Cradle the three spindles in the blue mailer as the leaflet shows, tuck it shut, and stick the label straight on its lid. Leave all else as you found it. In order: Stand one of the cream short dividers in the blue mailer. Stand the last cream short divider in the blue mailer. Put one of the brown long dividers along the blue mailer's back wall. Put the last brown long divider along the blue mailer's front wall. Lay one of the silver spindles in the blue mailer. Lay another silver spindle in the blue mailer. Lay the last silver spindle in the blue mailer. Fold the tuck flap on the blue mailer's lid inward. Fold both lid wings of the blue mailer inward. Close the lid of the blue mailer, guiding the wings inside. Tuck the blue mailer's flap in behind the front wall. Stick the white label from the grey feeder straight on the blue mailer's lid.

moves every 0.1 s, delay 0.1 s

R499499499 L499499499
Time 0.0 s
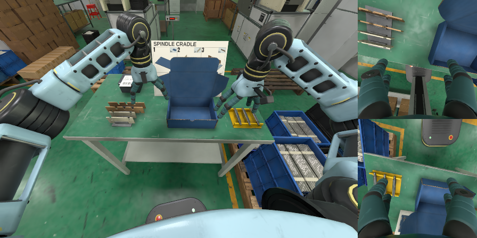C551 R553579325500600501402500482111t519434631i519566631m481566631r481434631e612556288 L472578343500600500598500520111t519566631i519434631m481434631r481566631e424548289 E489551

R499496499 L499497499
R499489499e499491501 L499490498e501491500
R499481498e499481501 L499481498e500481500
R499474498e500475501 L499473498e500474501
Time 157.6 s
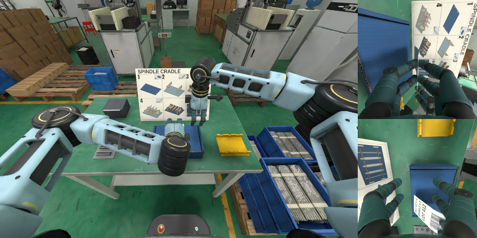C547 R520598343499600505501505400060t518462631i519538631m481538631r481462631e584543297 L498595325497557582498418557000t518507629i519496630m481495630r481506630e425561299 E500547

hold
hold
hold
hold
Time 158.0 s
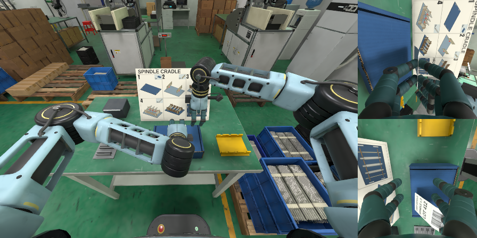C547 R520598343499600505501505400060t518462631i519538631m481538631r481462631e584543297 L499595325498557582498418557000t518507629i519496630m481495630r481506630e428560300 E500547

hold
L499500499
hold
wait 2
Rt500506500i500494500m500494500r500506500 L501508498500498498500e502498501
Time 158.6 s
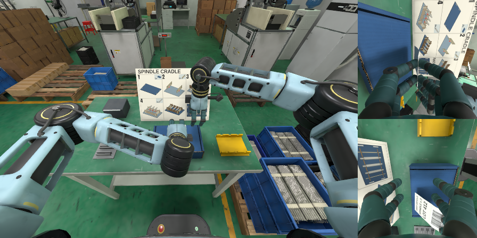C547 R520598343499600505501505400060t518462631i519538631m481538631r481462631e584543297 L499595325498557582498418557000t518507629i519496630m481495630r481506630e427560299 E500547

Rt500512500i500488500m500488500r500512500 L502517498500496497500e507497502
Rt500512500i500488500m500488500r500512500 L502522496500496497500e510495502
Rt500512500i500488500m500488500r500512500 L501521494e510493502
Rt500512500i500489500m500488500r500512500 L500521491498499499500e508491502
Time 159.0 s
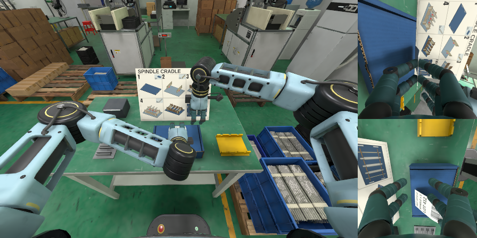C547 R520598343499600505501505400038t518474631i519528631m481528631r481472631e584543297 L500601324496557582494418557000t518507629i519496630m481495630r481506630e429559300 E500547

R498501498t500512500i500489500m500488500r500511500 L499522489496500500500e508489502
R489505497t500505500i500489500m500490500r500511500 L499522488494500500500e505490502
R476512496t500505500i500496500m500494500r500504500 L500521489493501500500e506491501
R462520495i500496500m500496500r500504500 L500520491492500499500e503492501
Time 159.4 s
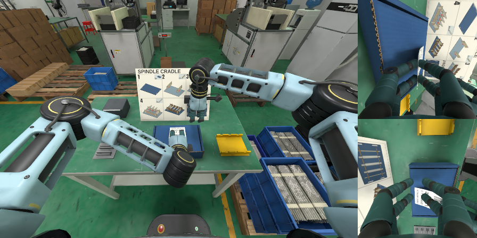C547 R518599343499600505501505400014t518485631i519515631m481515631r481485631e583543297 L500609321496561580494420560000t518507629i519496630m481495630r481506630e432555301 E500547

R453526494t500503499i500497499m500496498r500503499 L499516493492500499500e502495500
R456530492t500506498i500491497m500490496r500509497 L499510494e499498500
R465532491t500501499i500498499m500497499r500502499 L499504496e498499500
R478529491t500504499i500494498m500494498r500506498
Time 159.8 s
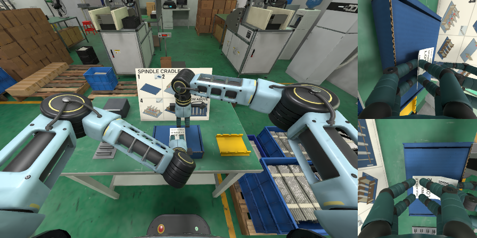C547 R504608341500600504501504400003t518490630i519510629m481508629r481490629e572546300 L500614318497566575493425566000t518507629i519496630m481495630r481506630e434553301 E500547

R487525492t500497501i500503502m500505502r500497502
R494516495
hold
Rt500499501
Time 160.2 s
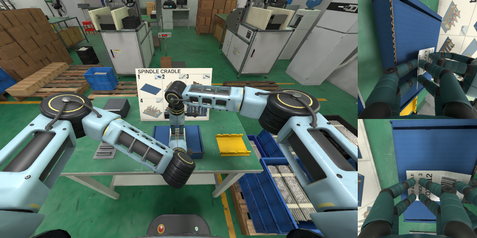C547 R499617339499600504501504400006t518489630i519511631m481511630r481489631e567551301 L500614318497567574493426566000t518507629i519496630m481495630r481506630e434553301 E500547

hold
hold
R500500499
R500502499
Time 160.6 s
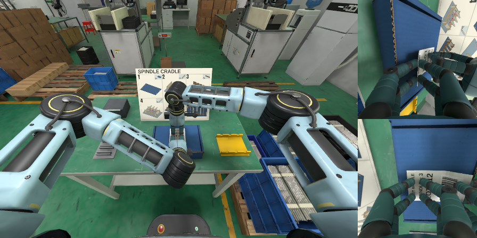C547 R499617339499600505501505400007t518488631i519512631m481512631r481488631e567551302 L500614318497567574493426567000t518507629i519496630m481495630r481506630e434553301 E500547

R500504499
R500506499
R500506499
hold
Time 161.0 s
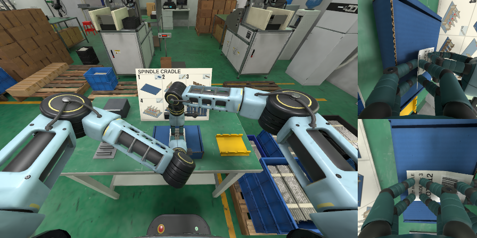C547 R499617339499600505501505400007t518488631i519512631m481512631r481488631e567551302 L500614318497567574493426566000t518507629i519496630m481495630r481506630e434553301 E500547

R500506500
Ri500501501
hold
Rm500500501r500499500
Lt500503499i500502498m500500499r500498498
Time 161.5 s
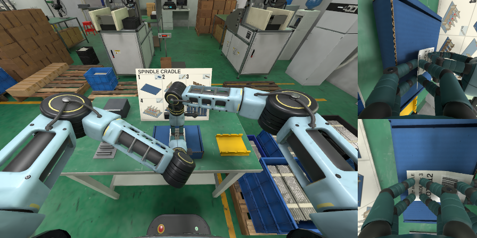C547 R499617340499600505501505400007t518488631i519512631m481512631r481488631e567551302 L500614319497567574493426566000t518507629i519496630m481495630r481506630e434553302 E500547

R500507499 Lt500506498i500496499r500504499
Rm500501501
R500506500 Lt500505498i500496500r500504500
Lt500510501i500500499r500504500
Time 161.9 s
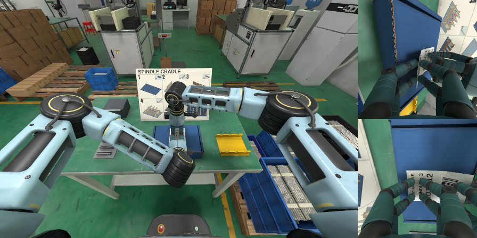C547 R499617340499600505501505400007t518488631i519511631m481511631r481488631e567551302 L500614319497567574493426566002t518512628i519494629m481495630r481509629e433553302 E500547

Lt500512502i500502500r500506501
Ri500502501 Lt500511503r500507501
Li500502500r500507501
Rt501499500 Lr500507501
